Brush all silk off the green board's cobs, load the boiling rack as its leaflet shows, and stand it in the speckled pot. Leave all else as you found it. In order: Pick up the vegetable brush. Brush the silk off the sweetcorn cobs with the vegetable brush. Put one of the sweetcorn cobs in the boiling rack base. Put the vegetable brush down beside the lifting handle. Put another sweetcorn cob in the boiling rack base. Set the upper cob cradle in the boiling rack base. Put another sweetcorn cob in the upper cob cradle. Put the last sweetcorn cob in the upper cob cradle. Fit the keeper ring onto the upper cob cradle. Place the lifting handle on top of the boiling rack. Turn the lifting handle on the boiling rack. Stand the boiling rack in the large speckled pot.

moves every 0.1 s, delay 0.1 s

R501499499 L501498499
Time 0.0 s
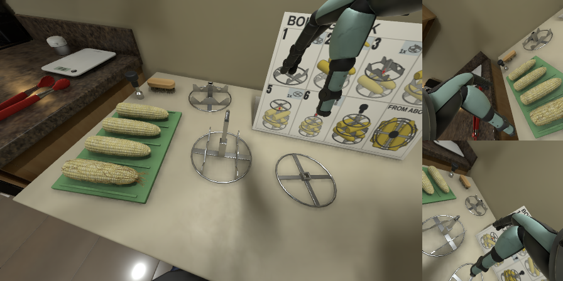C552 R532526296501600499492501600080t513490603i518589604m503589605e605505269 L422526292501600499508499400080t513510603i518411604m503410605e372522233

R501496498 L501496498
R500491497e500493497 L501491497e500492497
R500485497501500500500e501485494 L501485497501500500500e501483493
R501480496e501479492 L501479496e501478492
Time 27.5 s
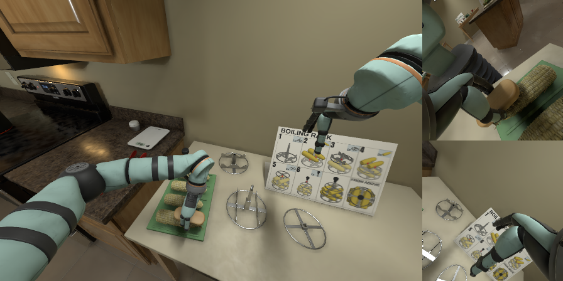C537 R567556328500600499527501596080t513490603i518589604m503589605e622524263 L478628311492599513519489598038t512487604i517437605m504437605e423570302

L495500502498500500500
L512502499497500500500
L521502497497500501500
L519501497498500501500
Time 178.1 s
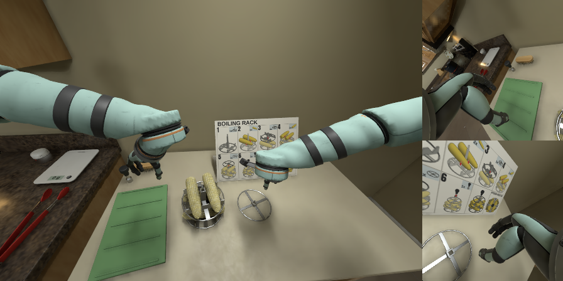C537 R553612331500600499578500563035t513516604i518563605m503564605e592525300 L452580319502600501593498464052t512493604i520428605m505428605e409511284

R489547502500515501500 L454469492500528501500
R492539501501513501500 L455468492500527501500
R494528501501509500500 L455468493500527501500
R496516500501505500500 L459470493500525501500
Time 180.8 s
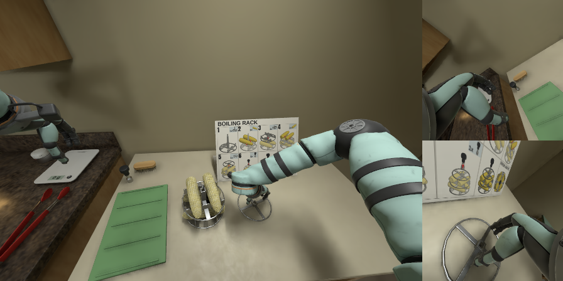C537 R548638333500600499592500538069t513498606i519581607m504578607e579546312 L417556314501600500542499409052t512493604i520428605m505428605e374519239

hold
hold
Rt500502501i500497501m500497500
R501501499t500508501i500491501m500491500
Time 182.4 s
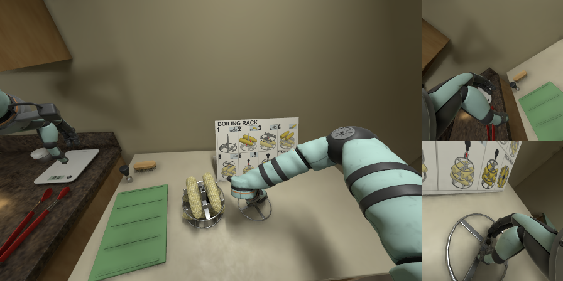C537 R548644333500600499593501537040t513510604i520564605m505564605e578551312 L417556314501600500542499409052t512493604i520428605m505428605e374519239

Rt501517498i499492499m500492498
R501499500t501517497
Rt501513497
Ri500496499m500496499
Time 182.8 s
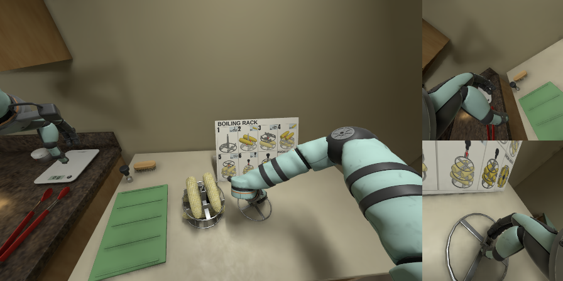C537 R548644333500600499593501537020t513524603i519557604m505557604e578551312 L417556314501600499542499409052t512493604i520428605m505428605e374519239

Rt500506499i500493499m500493499
Rt500505499
Rt500506498
Rt500508498
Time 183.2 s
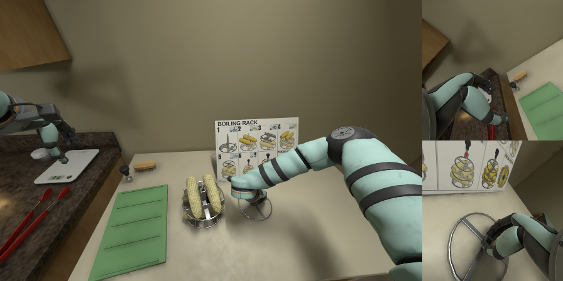C537 R548644333500600499593501537015t514527603i520554604m505554604e578551312 L417556314501600500542499409052t512493604i520428605m505428605e374519239

Rt501511497i499493499m500494499
hold
Rt501512497m500493499
Ri499492498m499492498
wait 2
R500493499t501514496m500493497
R500484498
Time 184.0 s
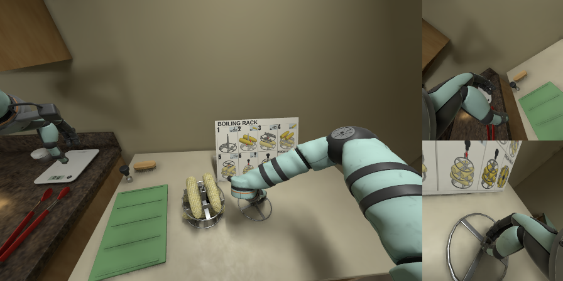C537 R548644333500600499593501537014t513526604i519553605m505553605e578551312 L417556314501600500542499409052t512493604i520428605m505428605e374519239

R500473498
R500463498500498500500
R499453498500493500500
R497448498500489500500
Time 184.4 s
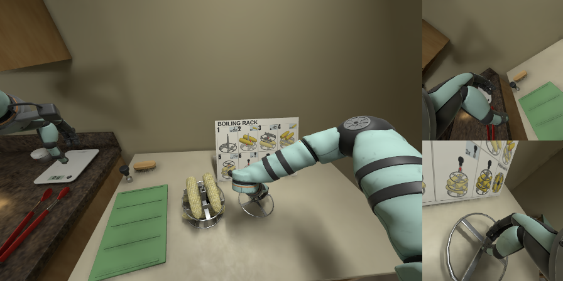C537 R547633333500600499592501538014t514526604i519553605m505553605e580542311 L417556314501600499542499409052t512493604i520428605m505428605e374519239

R496446499500487500500
R495447499499486500500
R489454499499484499500
R481463499500481499500
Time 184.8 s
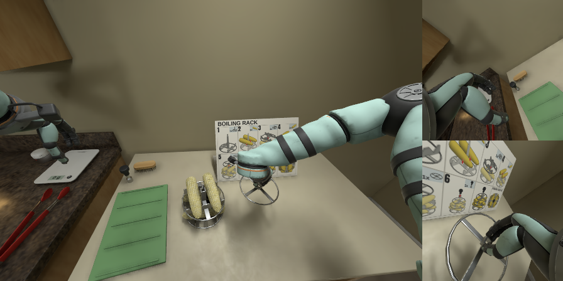C537 R545610333499600499583501555014t514526604i519553605m505553605e585524304 L417556314501600499542499409052t512493604i520428605m505428605e374519239

R471475498500477500500
R462486497500473500500
R454494497500471500500
R449498496500469501500
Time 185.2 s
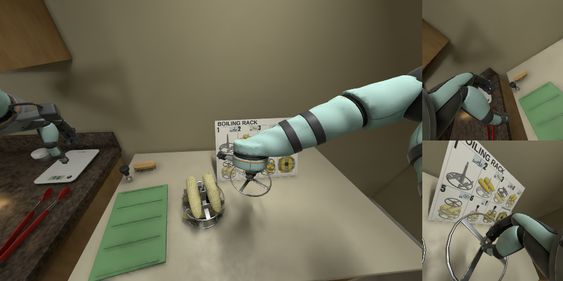C537 R533598332501600499559500581014t514526604i519553605m505553605e581516302 L417556315501600499542499409052t512493604i520428605m505428605e374519239

R447500496500468501500
R447501496500469501500e478510510
R451500496500471501500
R457498498500474501500
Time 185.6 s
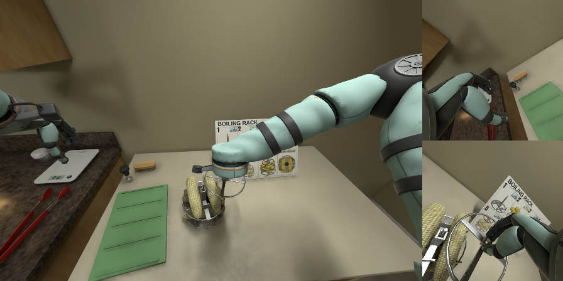C537 R509598331502600499515501599014t514526604i519553605m505553605e570518305 L417556314501600500542499409052t512493604i520428605m505428605e374519239

R467497498500479501500
R477498498500485502500
R489499499500492502500
R498499499
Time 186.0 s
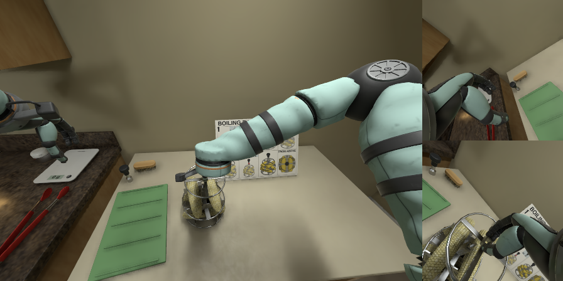C537 R494598330502600499483501598014t514526604i519553605m505552605e564519307 L417556314501600500542499409052t512493604i520428605m505428605e374519239

hold
hold
R501509498497500499500
R501517497494499498500
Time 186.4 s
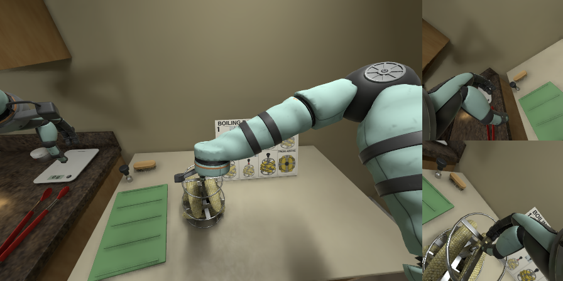C537 R493598330501600499480501598014t514526604i519553605m505552605e564520307 L417556314501600500542499409052t512493604i520428605m505428605e374519239

R501511498495499499500
hold
R502498499500500500500
Rt502514495i500494498
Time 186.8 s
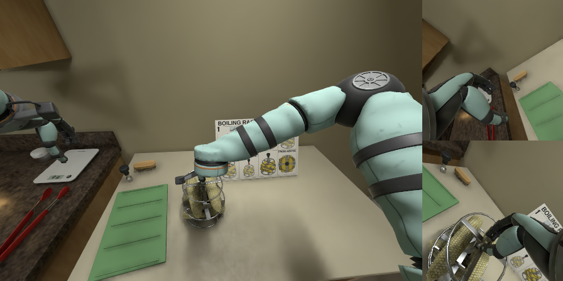C537 R493603330503600493480508598014t514526604i519553605m505552605e564523309 L417556314501600499542499409052t512493604i520428605m505428605e374519239

hold
hold
R501500500
R501502501
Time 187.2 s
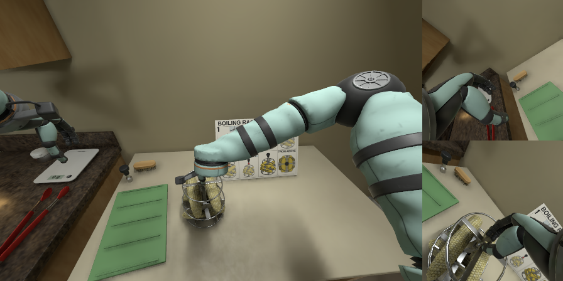C537 R493603330503600493480507598014t514526604i520553605m505552605e563523309 L417556314501600500542499409052t512493604i520428605m505428605e374519239

R501504501
R501504500
R501504500
R502504500
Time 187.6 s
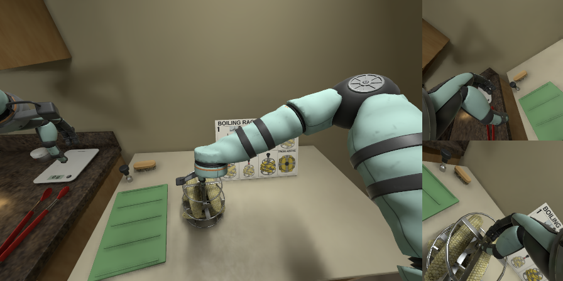C537 R493605330503600493480507598014t515526604i520553605m505552605e563524309 L417556314501600499542499409052t512493604i520428605m505428605e374519239

R502502499
R501500499
hold
hold
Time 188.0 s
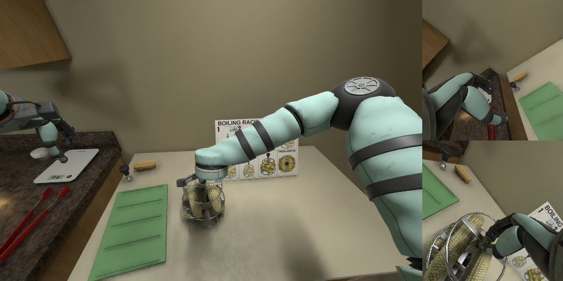C537 R493606330503600493480508598014t515526604i520553605m505552605e563526310 L417556314501600500542499409052t512493604i520428605m505428605e374519239

hold
R501505500
R501511500t499507498i499494499m500495499
R502515500i499496499
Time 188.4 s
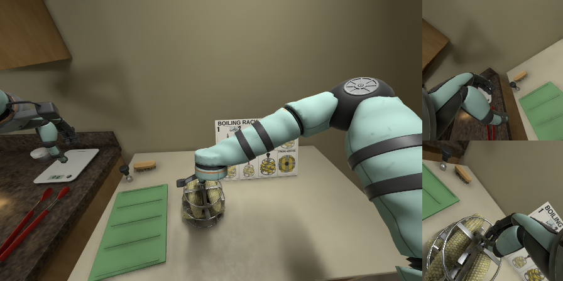C537 R493607331503600493480507598000t515534601i520548604m505547602e563526310 L417556314501600500542499409052t512493604i520428605m505428605e374519239

R501499502
hold
hold
Rt500499501i500502501m500501501
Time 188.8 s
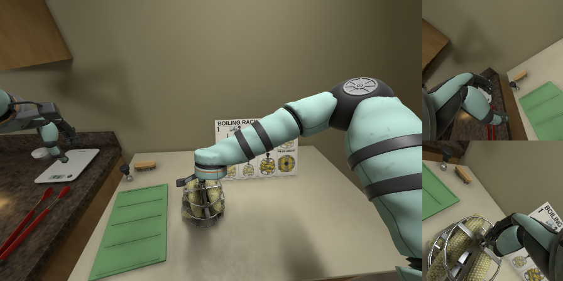C537 R492606331503600493480507598000t514536601i519544603m505545603e562526311 L417556315501600500542499409052t512493604i520428605m505428605e374519240

Rt500496502i501504502m500504502
hold
Rt500497501m500502500
Rt500498501i500500499
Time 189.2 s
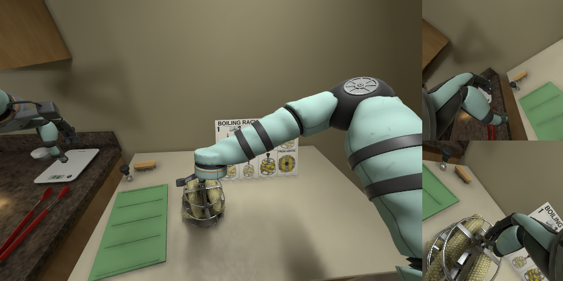C537 R492606331503600493480507598001t514534602i519547604m505547604e562526310 L417556315501600500542499409052t512493604i520428605m505428605e374519240

Rt500499500i500499499m500499499
Rt500501499i500498499m500498499
Rt500502500
Rt500503500
Rt500503499i499499499m500498499
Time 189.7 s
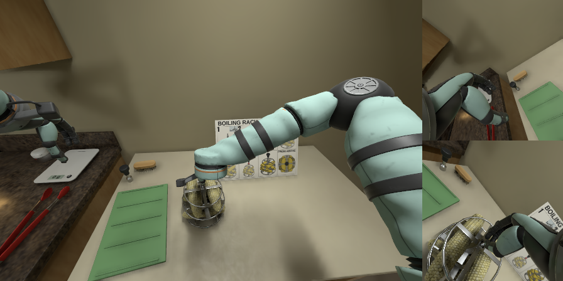C537 R492606331503600493480507598000t514534601i520546603m505546603e562526310 L417556314501600500542499409052t512493604i520428605m505428605e374519239

Rt500504498i499498499
Rt500505498
hold
hold
Ri500499500
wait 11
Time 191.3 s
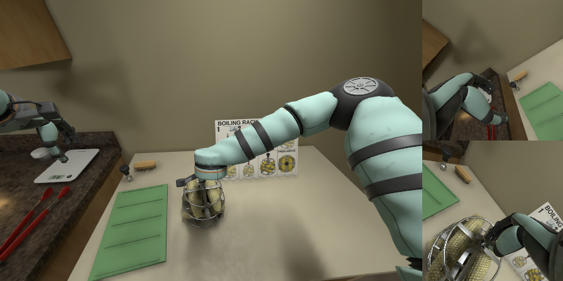C537 R492606331503600493480507598000t514535601i519545603m505545602e562526311 L417556315501600500542499409052t512493604i520428605m505428605e374519240

hold
hold
hold
hold
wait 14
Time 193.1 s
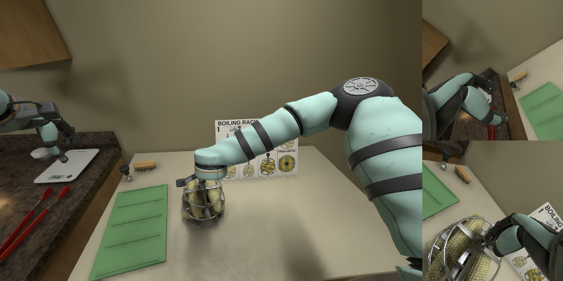C537 R492606331503600493480507598000t514535601i519545603m505545602e562526311 L417556315501600500542499409052t512493604i520428605m505428605e374519240

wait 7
R501499500
hold
hold
hold
R501499499
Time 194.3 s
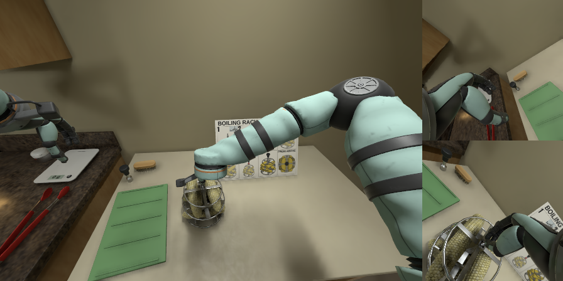C537 R492606330503600493480508598000t514535601i519545603m505545602e562525310 L417556314501600500542499409052t512493604i520428605m505428605e374519239

hold
hold
hold
hold
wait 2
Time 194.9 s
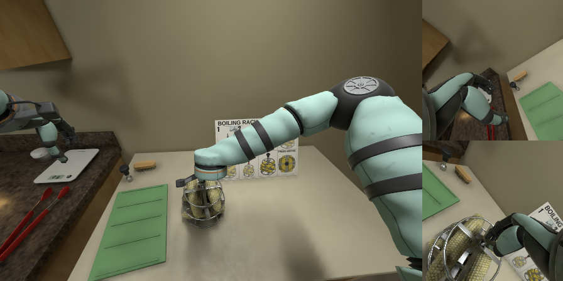C537 R492606330503600493480507598000t513536601i519545603m505545602e562525310 L417556314501600500542499409052t512493604i520428605m505428605e374519239

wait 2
Rt501503499 Lt500502500i500498500m500498500
Rt500496501i501505501m500506502
Rt499486503i501514502m500514503
R501499499t499480503i501518502m500518503
Rt499480502
Rt500489501
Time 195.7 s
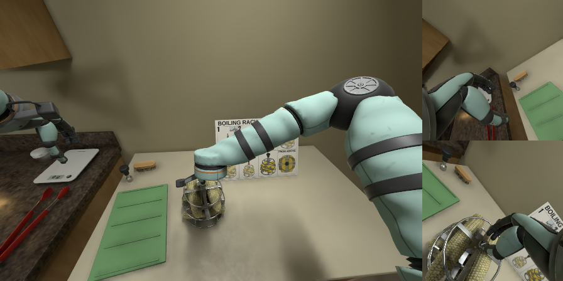C537 R492606330503600493480507598024t513522604i520559605m505559605e562525310 L417556314501600499542499409055t512494604i520427605m505427605e374519239

Rm500503500
hold
hold
hold
R501495499 L500501502
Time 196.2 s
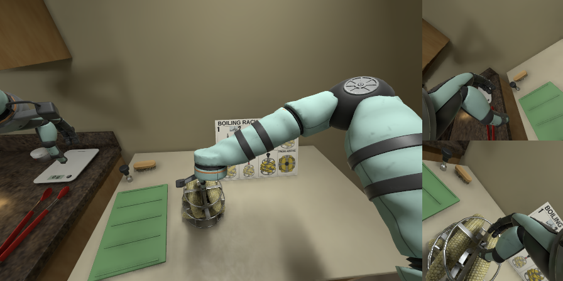C537 R492606330503600493480507598036t513515605i520563605m505564605e562525310 L417556314501600500542499409055t512494604i520427605m505427605e374519239

R502483500 L498510509
R506472501 L495521517
R518467499501503500500 L493530524
R530466497501505500500 L491534528
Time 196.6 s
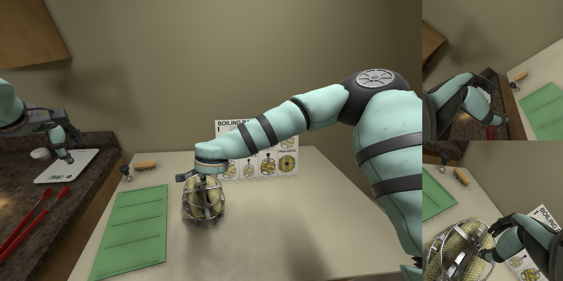C537 R493600331503600493480507598036t513515605i520563605m505564605e565521308 L416561319501600499542499409055t512495604i520426605m505427605e374519241

R539469496500507500500 L491536530
R545473497501508500500 L491535530
R547474498501508500500 L489535530
R548473497501509500500 L487535530
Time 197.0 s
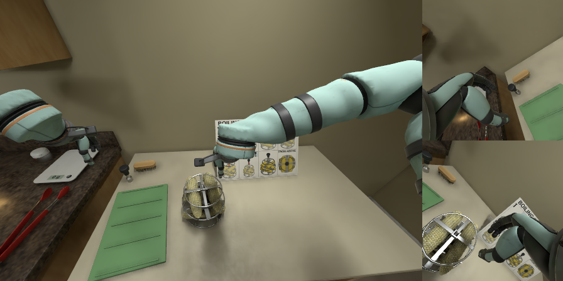C537 R509586330501600495489505599036t513515605i520563605m505564605e580513300 L411577332501600499542498409055t512495604i520426605m505427605e375522251

R549473496501509499500 L487535529
R549474496500509499500 L489535529e508511527
R548475497501509499500 L489535530
R548476497501509499500 L489534531
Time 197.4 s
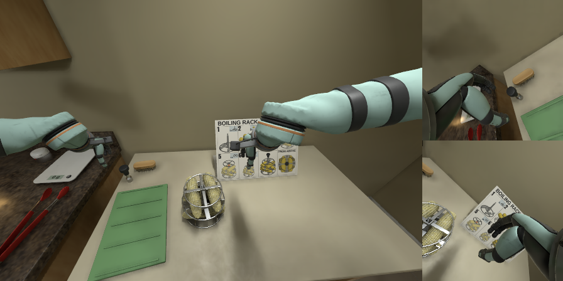C537 R530575329500600496502504600036t513515605i520563605m505564605e599510286 L405594346502600498542498409055t512495604i520426605m505427605e378527262

R547474497501509499500 L489532529501499500500
R546474497501508499500 L491528525
R546475496500508499500 L493521519
R544476496500508499500 L495513513
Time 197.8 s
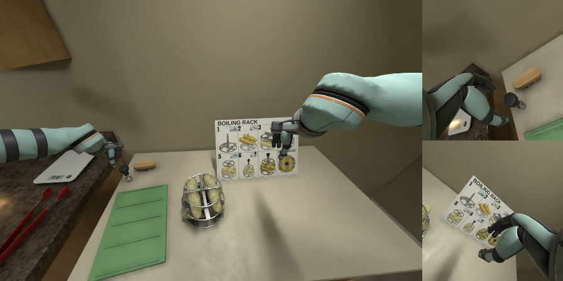C537 R550564328500600499515501599036t513515605i520563605m505564605e614513270 L400609359502600498543498410055t512495604i520426605m505427605e382535274

R537480497501507499500 L498505506
R528485497501506499500
R514492498
hold
